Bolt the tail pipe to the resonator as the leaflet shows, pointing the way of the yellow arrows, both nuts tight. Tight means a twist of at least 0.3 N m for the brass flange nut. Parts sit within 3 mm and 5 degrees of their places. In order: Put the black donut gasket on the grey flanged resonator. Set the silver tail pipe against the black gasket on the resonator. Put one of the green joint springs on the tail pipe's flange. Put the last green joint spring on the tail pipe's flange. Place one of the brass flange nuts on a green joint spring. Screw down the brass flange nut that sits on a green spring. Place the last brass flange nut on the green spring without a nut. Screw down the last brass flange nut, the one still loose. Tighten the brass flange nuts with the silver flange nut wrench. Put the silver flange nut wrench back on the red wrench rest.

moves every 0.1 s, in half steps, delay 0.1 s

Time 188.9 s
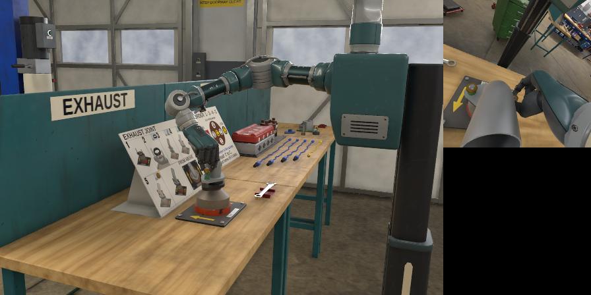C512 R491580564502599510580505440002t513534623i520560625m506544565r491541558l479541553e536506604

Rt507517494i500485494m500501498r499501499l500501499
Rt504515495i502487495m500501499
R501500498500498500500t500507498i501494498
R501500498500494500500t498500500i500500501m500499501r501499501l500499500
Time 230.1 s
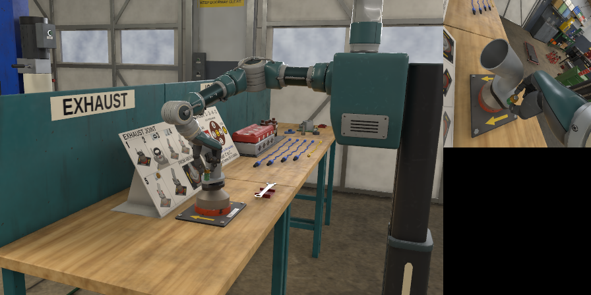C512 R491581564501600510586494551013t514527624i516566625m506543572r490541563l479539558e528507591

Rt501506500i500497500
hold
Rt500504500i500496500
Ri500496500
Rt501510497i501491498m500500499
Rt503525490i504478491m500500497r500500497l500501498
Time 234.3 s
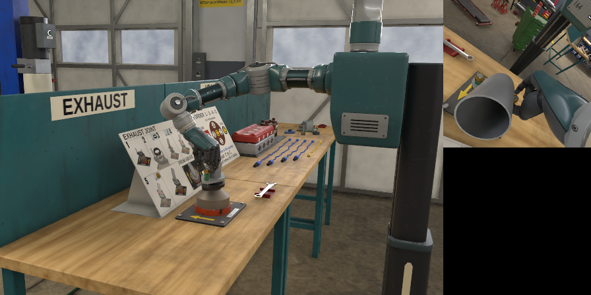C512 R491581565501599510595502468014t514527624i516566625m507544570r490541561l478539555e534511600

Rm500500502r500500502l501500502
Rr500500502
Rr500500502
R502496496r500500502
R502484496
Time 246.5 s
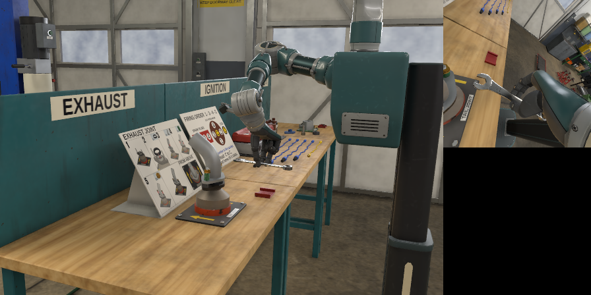C512 R532575560501600501562499579013t515532624i524559625m507559625r490543556l478542551e540493606

R443524470497478501500e471516465
R455522495
R477514506
hold
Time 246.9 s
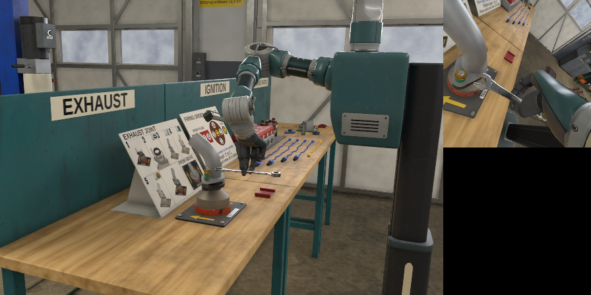C512 R520579552501600500546500589013t516532624i524559626m507559625r490543556l478542551e532496596

hold
hold
R499498497
hold
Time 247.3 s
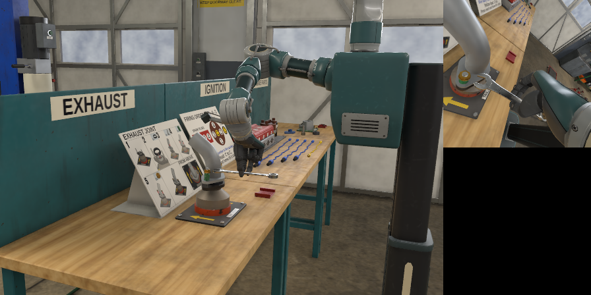C512 R520580553500600500546500589013t516532624i524559626m507559625r490543556l478542551e533497597

hold
R496502491502510501500
R490504485504520502500
R489504487502518501500
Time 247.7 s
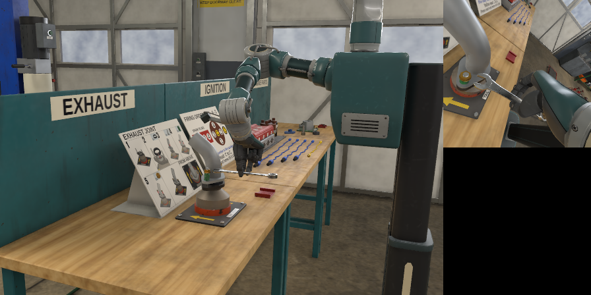C512 R519580553500600500548500588013t516532624i524559626m507559625r490543556l478542551e532497596

hold
hold
hold
hold
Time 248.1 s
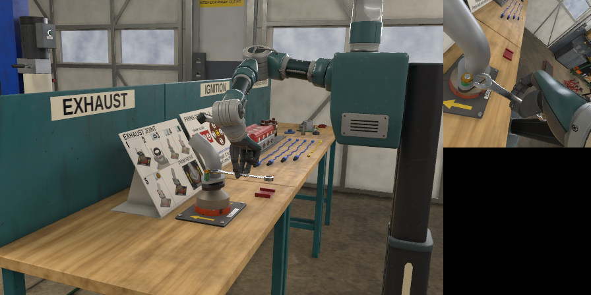C512 R517581551500600501555500583013t516532624i524559626m507559625r490543556l478542551e531498595

R502498496
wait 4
R504498497
hold
Rt504520493i498489496
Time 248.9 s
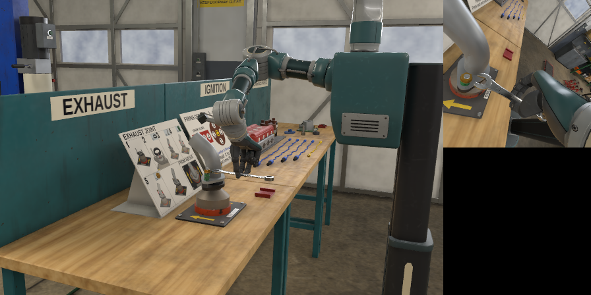C512 R518581551500600501555500583013t516532624i524559626m507559625r490543556l478542551e531498595

hold
hold
R497500496t500520493i498490496
R494500495502502501500
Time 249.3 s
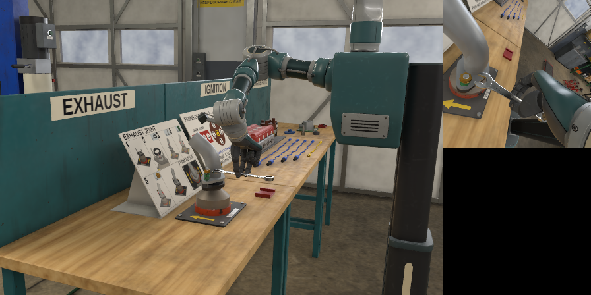C512 R518580551500600501555500583013t517532624i524559626m507559625r490543556l478542551e531498595

R491498495502504501500
R491498495501504498500
R492498498
R491500500
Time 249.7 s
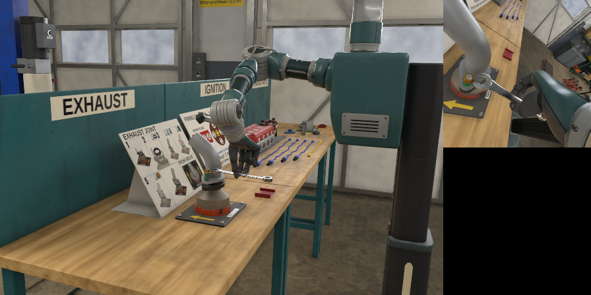C512 R516580551500600501557499582013t515532624i524559625m507559625r490543556l478542551e531498594

R490498502
R490498502
R490498502
R490498502
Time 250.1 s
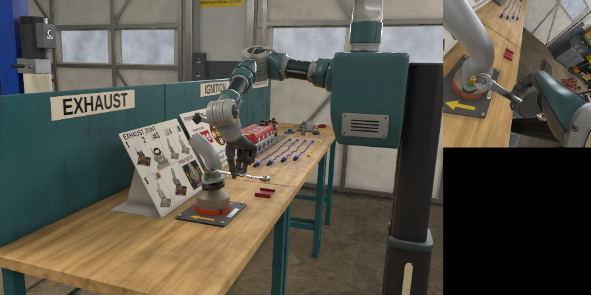C512 R514581552500600501557499582013t515532624i524559625m507559625r490543556l478542551e531498594

R491498500
R491498500
R491498500
R490500502
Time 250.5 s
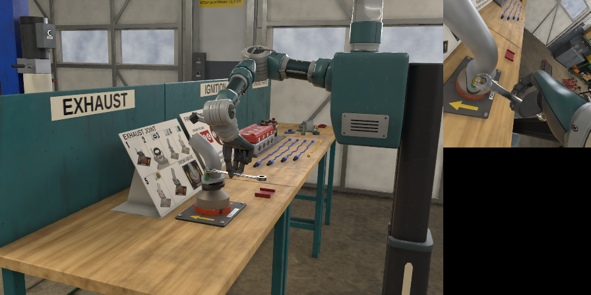C512 R512580552500600501557499582013t515532624i524559625m507559625r490543556l478542551e530498594

R493500501
R496498498
hold
hold
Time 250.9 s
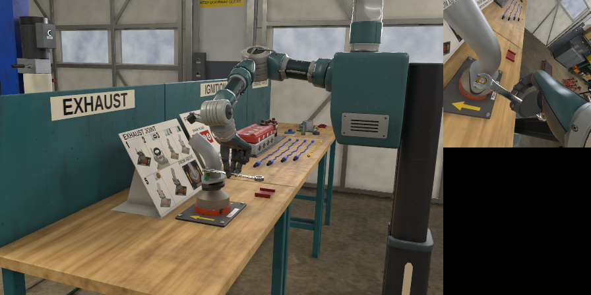C512 R510581553501600501557499582013t515532624i524559625m507559625r490543556l478542551e530499594

hold
R500498496499504502500
R497498492499510502500
R494498490500514500500
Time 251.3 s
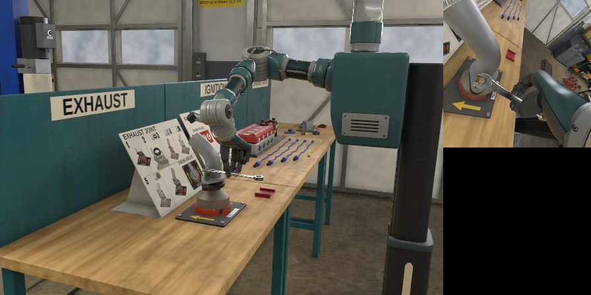C512 R510580552500600501558499581013t515532624i524559625m507559625r490543556l478542551e530499594

R491500486502516501500
R491500486502516501500
R490498485500516500500
R488498485500516500500m499489495
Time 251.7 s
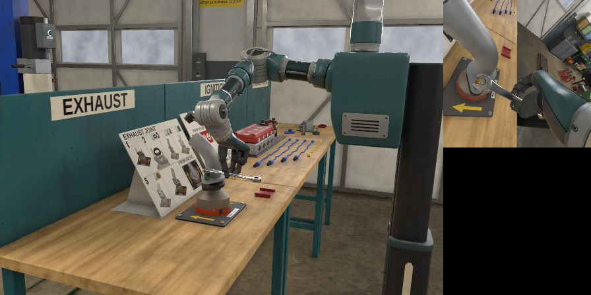C512 R509581551500600502567498574013t514533624i524560625m507561626r490543556l478542551e529500592

R503498499500498500500
hold
hold
hold
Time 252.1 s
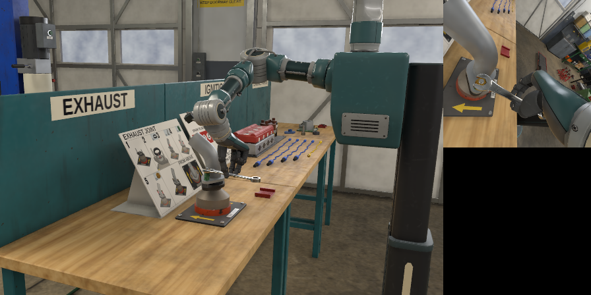C512 R509581551501600502568498574013t514533624i524560625m507560626r490543556l478542551e529500592

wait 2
R498498495499508502500
R494498490499516502500
Rt504519494
hold
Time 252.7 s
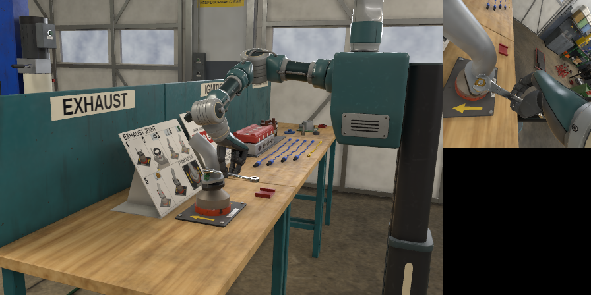C512 R508580550500600501572499569013t514533624i524560625m507560626r490543556l478542551e529501592

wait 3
R497498494500504500500
R496498491500506500500
hold
hold
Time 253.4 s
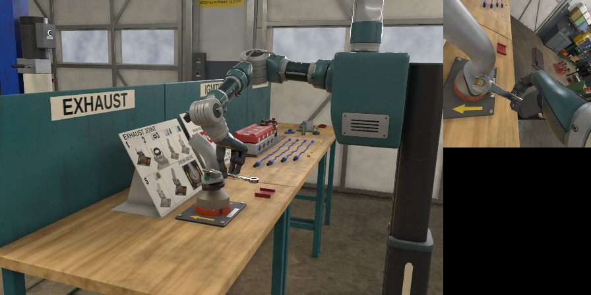C512 R508581550501600501574499567013t514533624i524560625m507561626r490543556l478542551e529501592

hold
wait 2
R497498494500504500500
R495496493500506500500
hold
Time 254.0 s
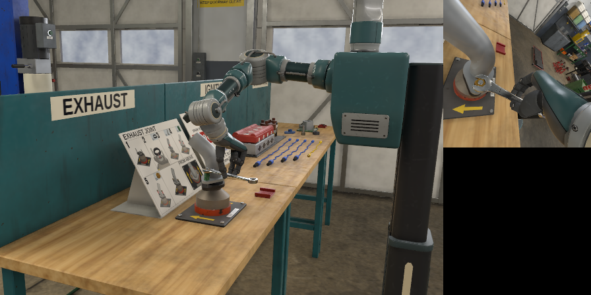C512 R508581549501600501575498566013t515533624i524560625m507561626r490543556l478542551e529501592

hold
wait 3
R503498499499492502500t505519493i498489496m498488494
R507498504499484502500
R507498504502486501500
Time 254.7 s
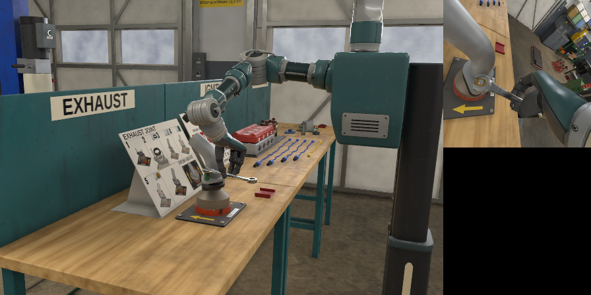C512 R508580549501600501575499566013t515533624i524560625m507561626r490543556l478542551e529501591

R506498501502494501500
hold
Rt503520493i498490497m500490496
hold
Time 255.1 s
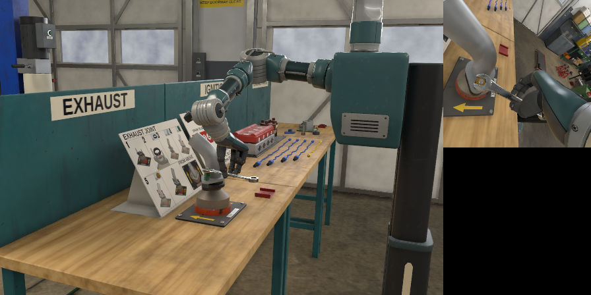C512 R508580550500600501571499571013t515532624i524559625m506560625r490543556l478542551e529500592

hold
hold
Rt502520493
R505500496
R508500493
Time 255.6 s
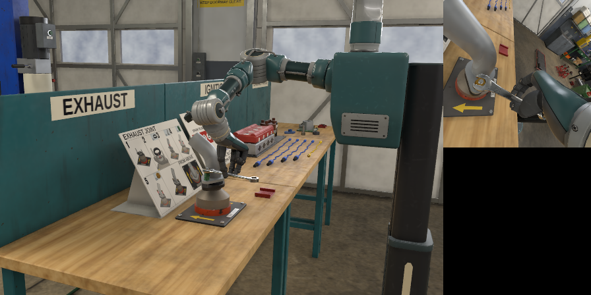C512 R508580550500600501571499571013t515532624i524559625m507560625r490543556l478542551e529500592

R511498492
R511498492
R511498492
R511498492
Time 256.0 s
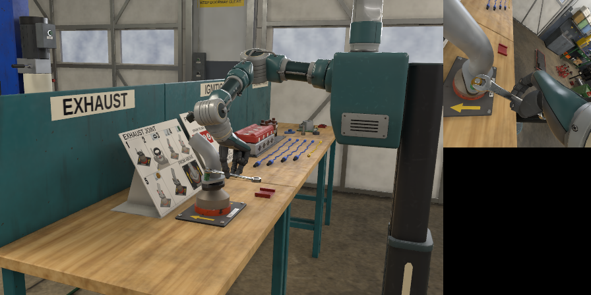C512 R510580549500600501571499571013t515532624i524559626m507560625r490543556l478542551e529501592

R511498492
R511498492
R511498492
R510500494
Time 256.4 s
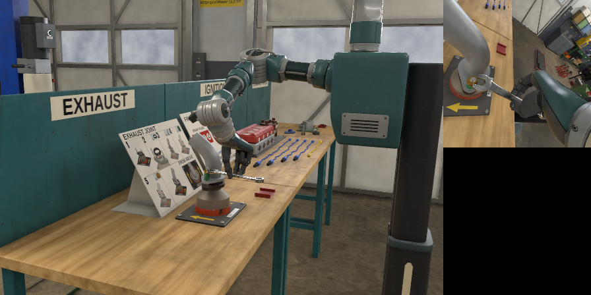C512 R512580548500600501571499571013t515532624i524559626m507560625r490543556l478542551e529501592

R507500495
hold
hold
hold
R521488500500498500500
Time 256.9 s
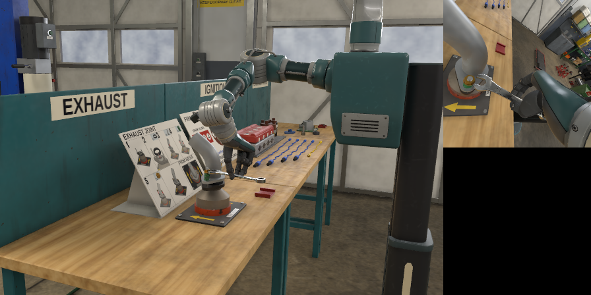C512 R513580548500600501571499571013t515532624i524559626m507560625r490543556l478542551e529501592

R539474503
R556446527500496500500e531436532
R562424553500492500500e553414550
R566410573500486500500e575404564
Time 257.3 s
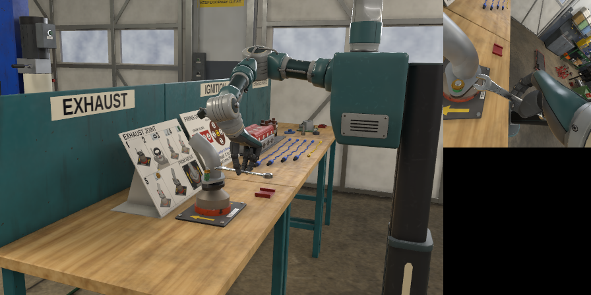C512 R519576550500600501569499572013t515532624i524559626m507560625r490543556l478542551e532496596

R566416585500478500500e591410564
R553430600502464501500e605428571
R542450610502452501500e619462583
R526474613500444500500e623494585
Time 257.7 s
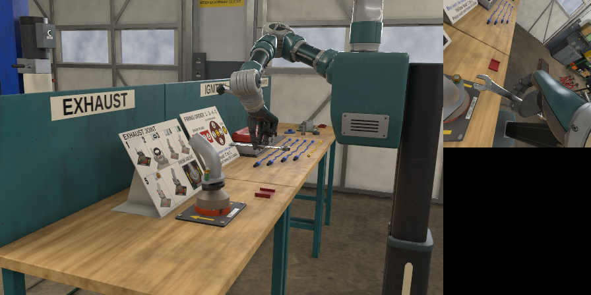C512 R532559567499600501557500582013t515532624i524559626m507560625r490543556l478542551e550477609

R514496611502440501500e624512579
R501512600502438501500
R493524587502436501500
R486534574502436501500e605556549
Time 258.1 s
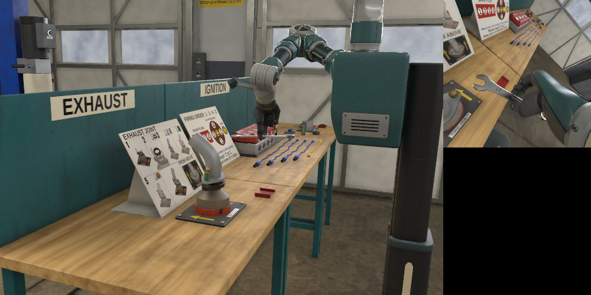C512 R535557587498600500526501597013t515532624i524559626m507560625r490543556l478542551e574479625

R480546564503436504500e600574541
R473556556501438503500e596588537
R469562551501438503500e589592524
R465562545501442503500e577580516
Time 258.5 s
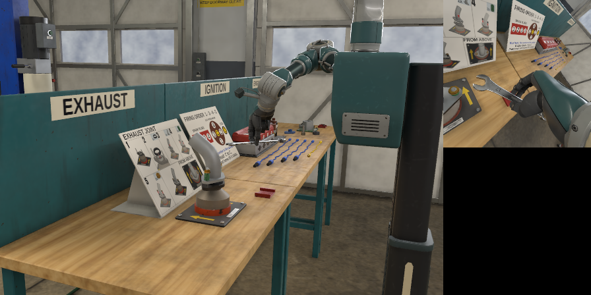C512 R531567603498600497477502597013t515532624i524559626m507560625r490543556l478542551e594492634

R464558538503446504500e562560508
R468546513503464504500e517526502
R473534490501482503500e484508501
R482516482e478500500
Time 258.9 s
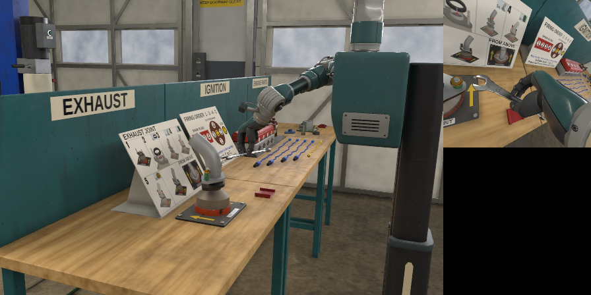C512 R525577610498600497447502585013t515532624i524559626m507560625r490543556l478542551e603504636

R493506492500498500500e496504500
R501498498
hold
hold
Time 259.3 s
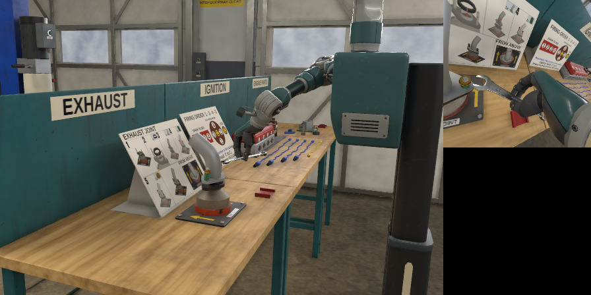C512 R522581608497600497443501582013t515532624i524559626m507560625r490543556l478542551e600504636

hold
R500498496502500501500
R497498494503498504500
R496496491504496505500
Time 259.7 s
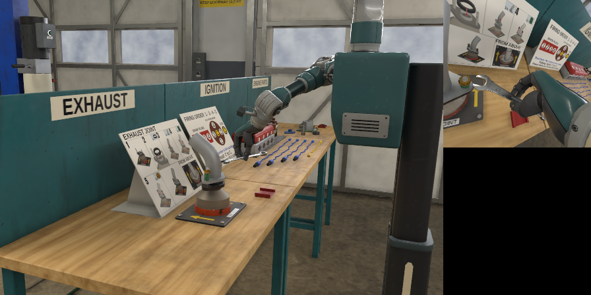C512 R522580608497600497443501582013t515532624i524559626m507560625r490543556l478542551e600504636

R493496487504496505500
R493498487
R493498487
R495498488
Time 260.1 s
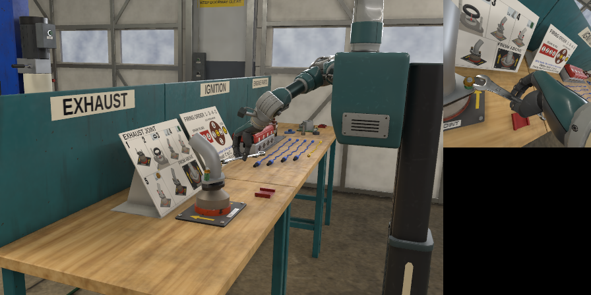C512 R520580607495600499441498581013t515532624i524559626m507560625r490543556l478542551e598504636

R494498486
R494498486
R493498487
R495498488
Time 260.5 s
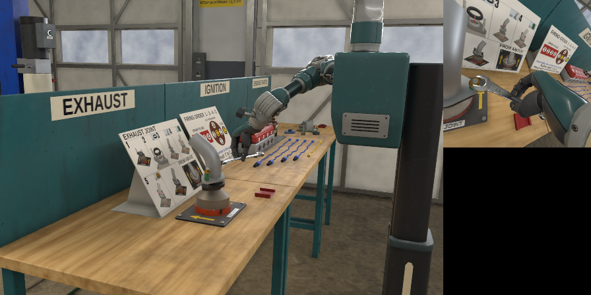C512 R519580605495600499441498581013t515532624i524559626m507560625r490543556l478542551e595503636

R495498488
R495498488
R496498491
hold
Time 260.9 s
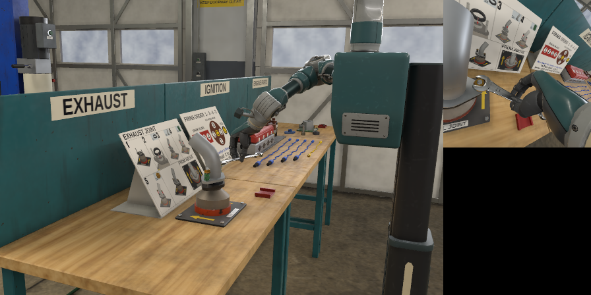C512 R517580603495600499441498581013t515532624i524559626m507560625r490543556l478542551e592503636

hold
R501496494500502500500
R505496491500508500500
R507498488500514500500
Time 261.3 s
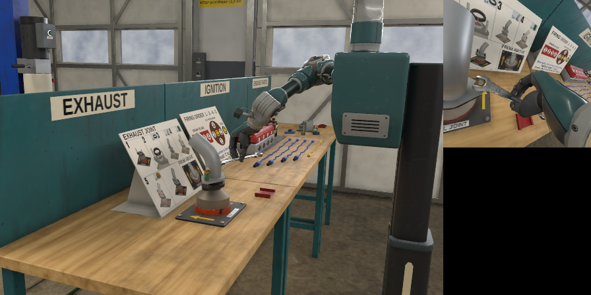C512 R517580602495600499442498581013t514532624i524559626m507560625r490543556l478542551e592503635

R509500487500516500500
R510500485500516500500
R511500483500516500500
R502498496500498500500
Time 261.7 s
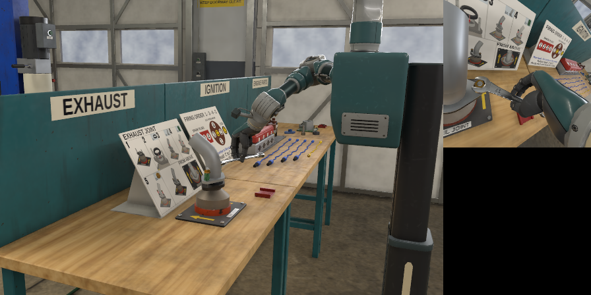C512 R518580601494600500451497587013t514533624i524560626m507561626r490543556l478542551e588503635

Rt504517494i498488496m499486494
hold
hold
hold
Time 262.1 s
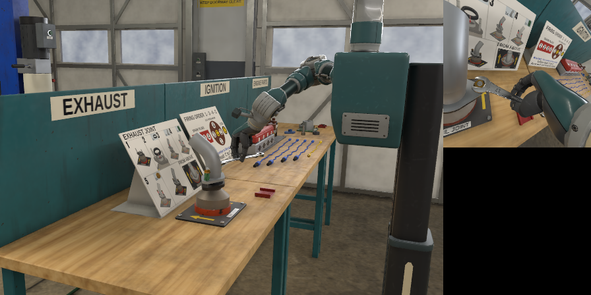C512 R518580602494600500449497586013t514533624i524560626m508561626r490543556l478542551e589504635

hold
R503498495500502500500
R504498493500504500500
R505498491500504500500
hold
